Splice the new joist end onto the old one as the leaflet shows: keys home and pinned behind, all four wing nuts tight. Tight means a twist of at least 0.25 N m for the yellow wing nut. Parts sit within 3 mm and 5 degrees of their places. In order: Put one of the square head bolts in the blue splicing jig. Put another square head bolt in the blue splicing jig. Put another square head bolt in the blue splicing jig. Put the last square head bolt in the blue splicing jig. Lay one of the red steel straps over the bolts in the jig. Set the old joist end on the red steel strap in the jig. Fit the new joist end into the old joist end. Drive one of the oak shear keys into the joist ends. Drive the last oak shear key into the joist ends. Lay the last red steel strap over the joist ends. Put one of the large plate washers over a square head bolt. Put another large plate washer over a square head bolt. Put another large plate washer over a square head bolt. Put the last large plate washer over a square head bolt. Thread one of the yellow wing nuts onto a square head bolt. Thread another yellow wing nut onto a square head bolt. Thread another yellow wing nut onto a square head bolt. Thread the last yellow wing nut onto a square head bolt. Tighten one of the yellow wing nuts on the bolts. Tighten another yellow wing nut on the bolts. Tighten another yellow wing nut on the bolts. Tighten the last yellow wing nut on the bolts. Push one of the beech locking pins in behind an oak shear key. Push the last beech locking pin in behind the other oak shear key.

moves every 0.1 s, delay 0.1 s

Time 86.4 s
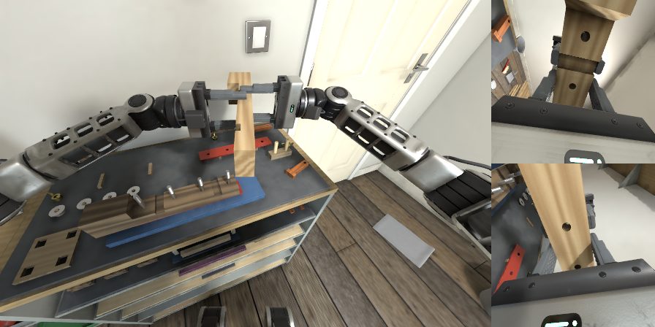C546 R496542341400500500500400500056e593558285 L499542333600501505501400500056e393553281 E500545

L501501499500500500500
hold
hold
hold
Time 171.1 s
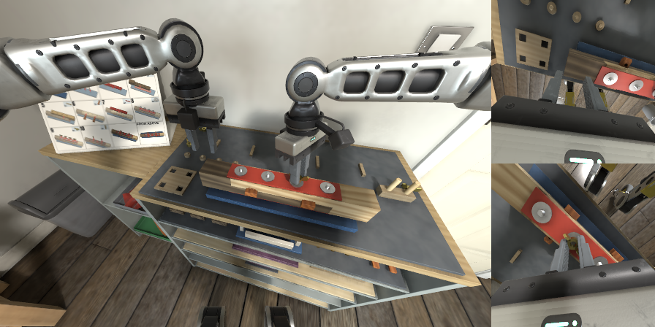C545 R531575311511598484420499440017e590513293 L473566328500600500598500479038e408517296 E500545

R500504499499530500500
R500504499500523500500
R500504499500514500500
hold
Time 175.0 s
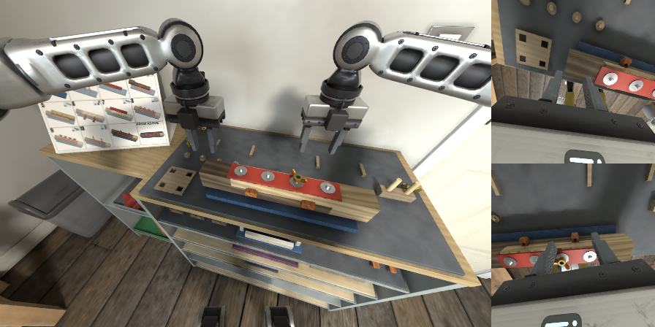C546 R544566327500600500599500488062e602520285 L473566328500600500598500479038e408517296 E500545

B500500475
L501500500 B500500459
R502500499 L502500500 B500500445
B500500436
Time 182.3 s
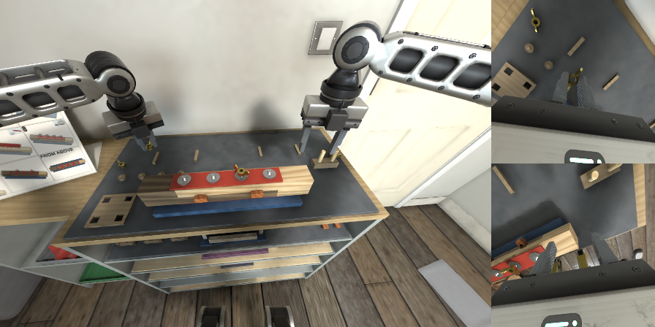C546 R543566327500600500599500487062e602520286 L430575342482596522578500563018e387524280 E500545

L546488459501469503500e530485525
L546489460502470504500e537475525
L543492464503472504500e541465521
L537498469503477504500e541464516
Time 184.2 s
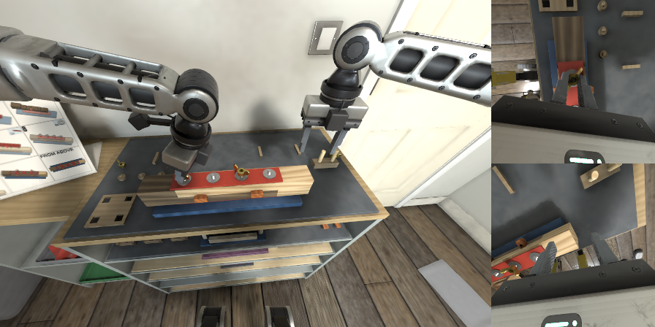C545 R543566327500600500599500487062e602520286 L460575314462592509521499598018e412507295 E500545

L500502500500526500500
L500502500500532500500
L500502500500535499500e483499490
L500501500500535499500
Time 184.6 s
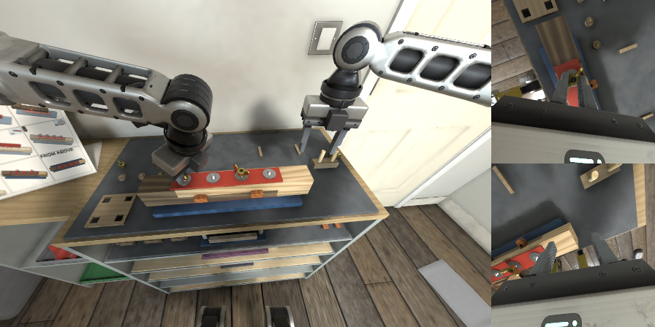C545 R543566327500600500599500487062e602520286 L460575314467592522553499585018e408507293 E500545

L500502500500535500500
L500502500499536500500
L500502499499536500500
L501502499500535500500e475504481
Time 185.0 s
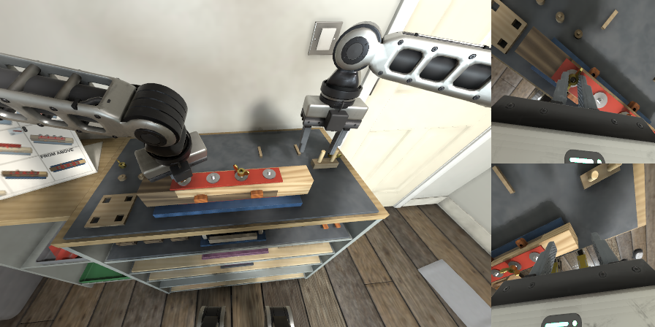C545 R543567327500600500599500487062e602520286 L460575314482592535588499547018e399508288 E500545

L501502499499535500500
L502502499499536500500
L501502498499536500500
L501502498499536500500
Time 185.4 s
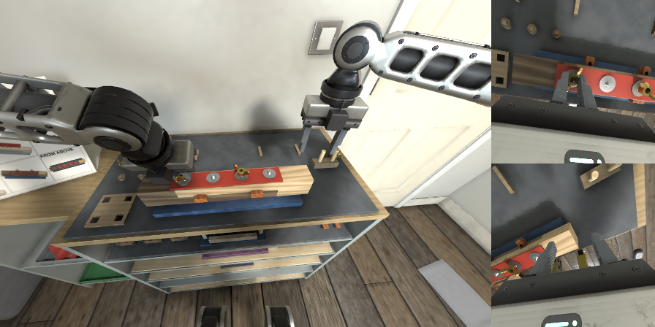C545 R543566327500600500599500487062e602520286 L460575314502592540600499497018e389511280 E500545

L501501498499536500500e482507479
L501501498499536500500
L501501498499535500500
L501501498499535500500
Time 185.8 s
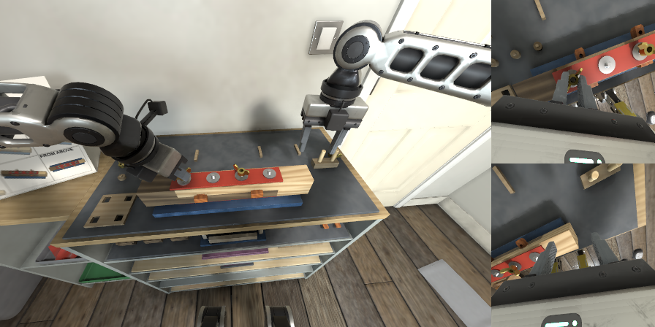C546 R543566327500600500599500487062e602520285 L460574314521592533585500447018e382514271 E500545

L501500499499536500500
L501500499499536499500
L501501498500535499500e499502500
L501501498500535500500
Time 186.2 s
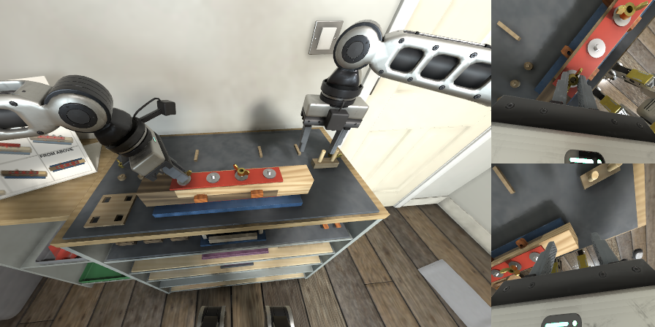C546 R543566327500600500599500487062e602520285 L460574314535592518547499412018e379517268 E500545

L501501499500535500500
L500502499500534500500
L500502498500530500500
L501502498500523500500
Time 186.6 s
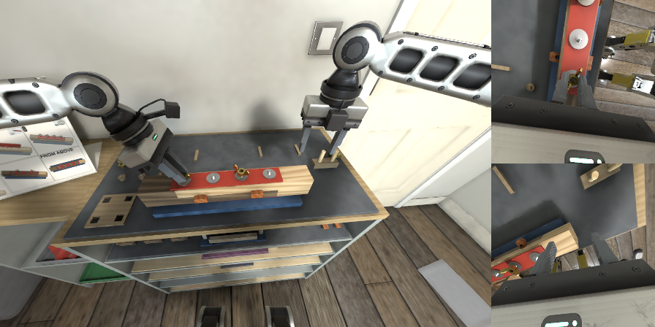C546 R543566327500600500599500487062e602520286 L461575313539592499498499400018e381519271 E500545

L501502499499513500500
hold
L500502499500501500500
hold
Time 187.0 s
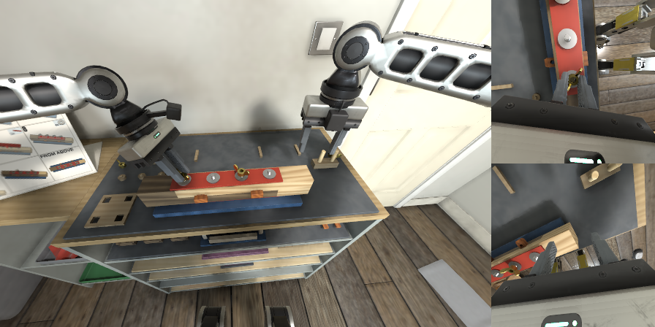C546 R543566327500600500599500487062e602520286 L461575313538592490477499403018e383519275 E500545

L500502499500500500520
hold
hold
hold
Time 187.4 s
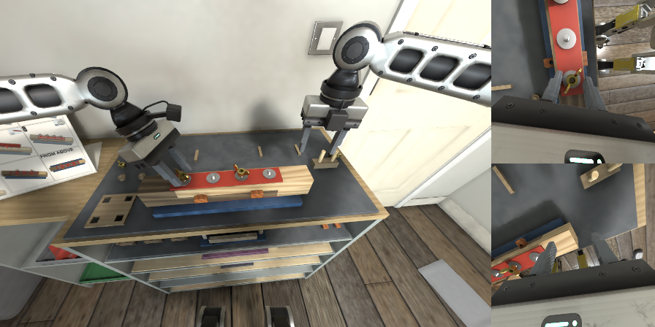C546 R543566327500600500599500487062e602520286 L461575313538592490476499403038e383520274 E500545

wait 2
R505495504 L500487500499498501500e500493499
R512492510 L499474501498495501500e501486498
R524501519 L496469503494483504500
R534514527 L493473503490470508500
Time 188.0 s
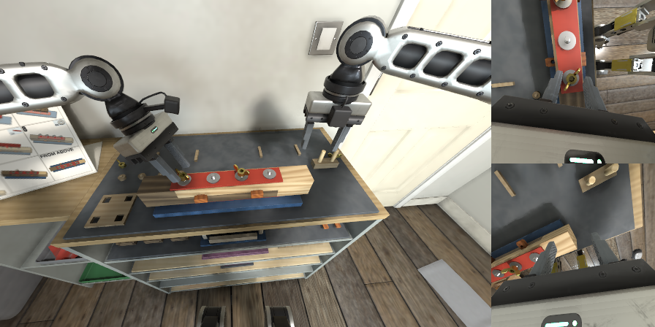C546 R546565329500600500599500487062e602519285 L461570313538592490480498402038e383517274 E500545

R538523532 L492483503488462510500
R538526533 L491495502487459510500e503487499
R538527533 L490500502488458509500e503489499
R539525532 L490500502490458509500e502490498
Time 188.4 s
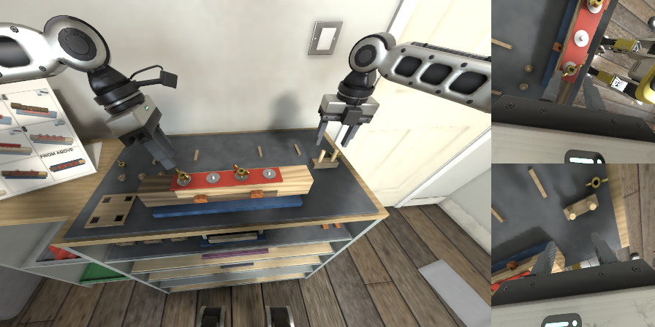C545 R561573342500600499599500487062e604524284 L457562314530595492532482407038e384511273 E500545

R537525529 L491501502491458509500e503490499
R532526525 L491501502491458508500e503490499
R520524517 L491500502492458508500
R510520510501501500500 L490499502493457508500
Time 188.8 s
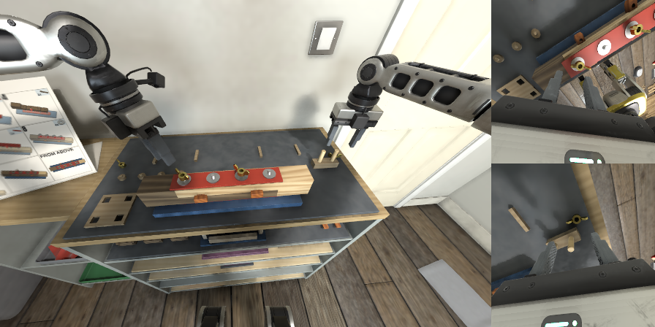C546 R577584354500600499599500487062e602528286 L453563315521598495582479447038e385506273 E500545

R503512504 L491500502495457508500
L492500502496457508500e505488499
L492501502496457507500e505487499
R500500500 L491501503497457507500e505489499
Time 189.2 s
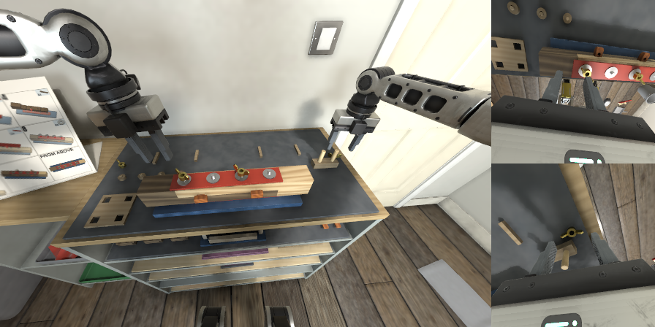C546 R580589356500600500599500487062e600531287 L449562316512599497599488508038e387502272 E500545

L491501503499456507500e504491499
L491502502500458506500e504492499
L493506501500467505500
L495509501500477503500
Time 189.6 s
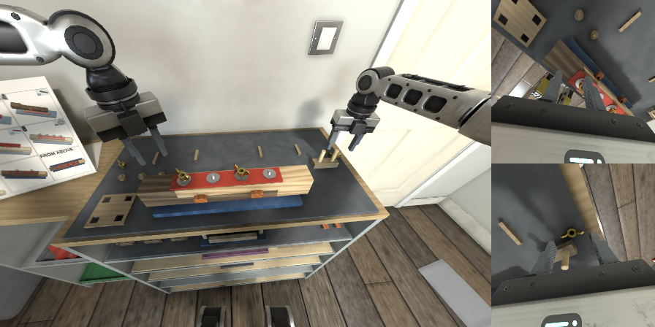C546 R580589356500600500599500487062e601531287 L445563317503600500575498566038e388498272 E500545

L497507501500488502500
hold
hold
hold
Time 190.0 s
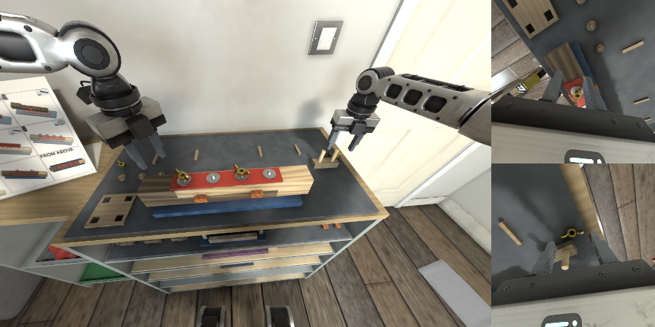C546 R580589356500600500599500487062e601531287 L444566318500600500559500581038e389498272 E500545

R498511501
R497521502
R498525502500500499500
R499521501
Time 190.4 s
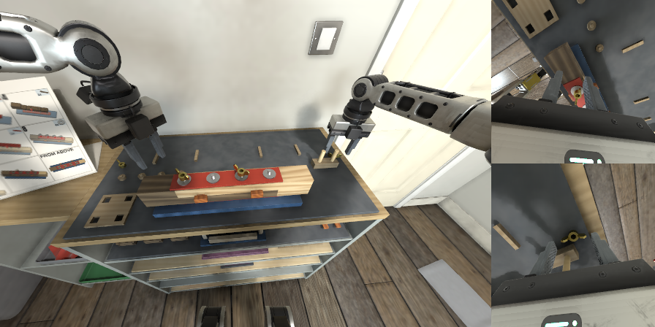C546 R579595357500600500599500487062e600533288 L444566318500600500559500580038e389498272 E500545

R499512500
R500504500
hold
R500500500500500500460
R500500500500500500460
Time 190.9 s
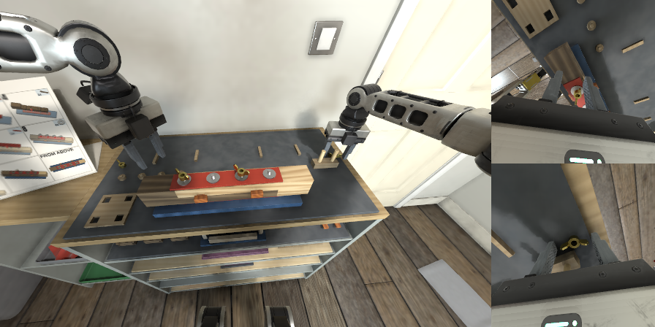C546 R579600357501600500599499487062e599535288 L444566318500600500559500580038e389498272 E500545

R500500500500500500460
R500500500500500500490
R500500500500500500490
R500500500500500500490
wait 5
R500492500
R501484500e502491499
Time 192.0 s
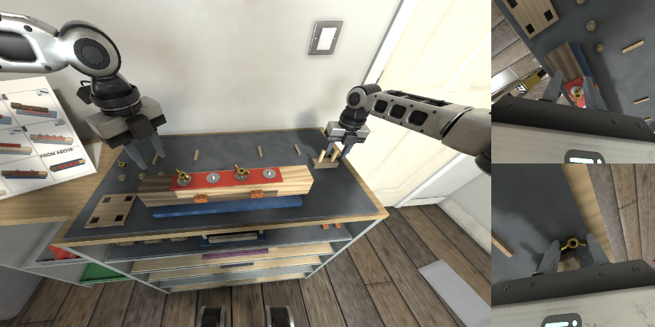C546 R579600357501600500599499486046e599535288 L444566318500600500559500580038e389498272 E500545

R500481501e501488500
R500484500
R499491500
R500496500
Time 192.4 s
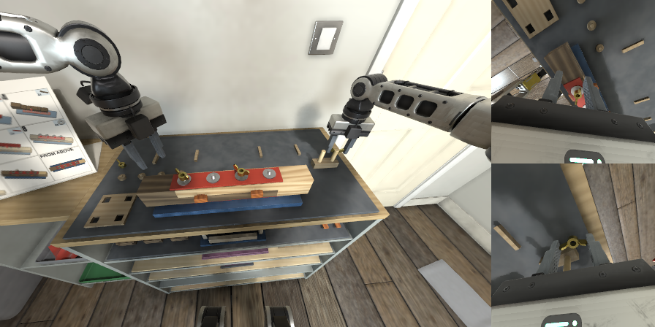C546 R579593357501600500599499487046e599531288 L444566318500600500559500580038e389498272 E500545

hold
hold
R500490501
R499478501
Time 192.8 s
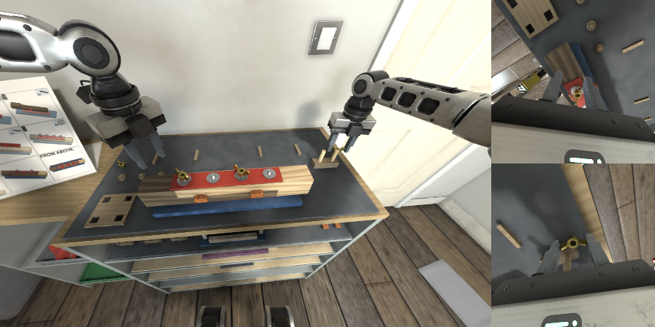C546 R579591357501600500599499486046e599531288 L444565318500600500559500580038e389498272 E500545

R494464498500501500500
R487458492500503500500
R472463485500505500500
R458473478499508500500e499487500
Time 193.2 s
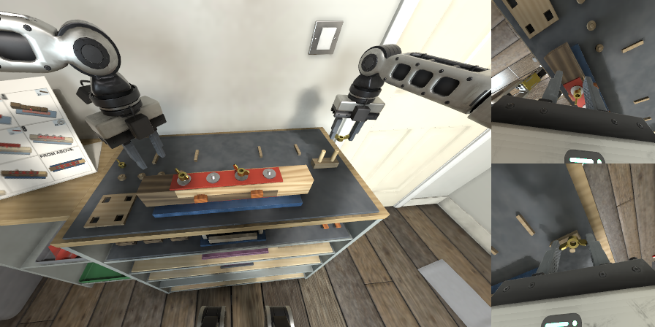C546 R575576355500600500599500483046e600526288 L444565318500600500559500580038e389498272 E500545

R451485473499510500500e499489499
R449492469500510501500
R449495467499510501500
R448494466499511500500
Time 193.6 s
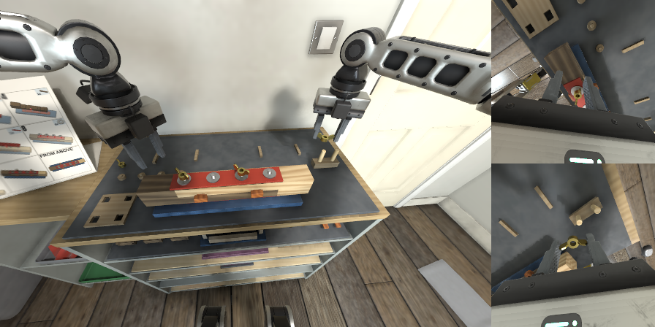C546 R554569343500600501595500470046e600521287 L444565318500600500559500580038e389498272 E500545

R448494465499511500500
R449494465500510501500
R450495466500510501500e479491512
R452496468499510500500
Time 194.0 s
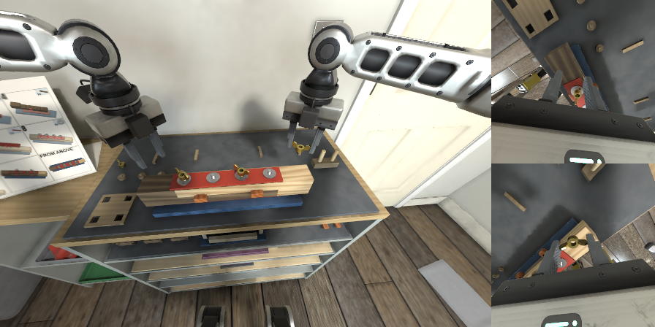C546 R532567328500600500590500455046e594520291 L444565318500600500559500580038e389497272 E500545

R458501474499509500500
R467508481499507501500
R481514489
R493517496
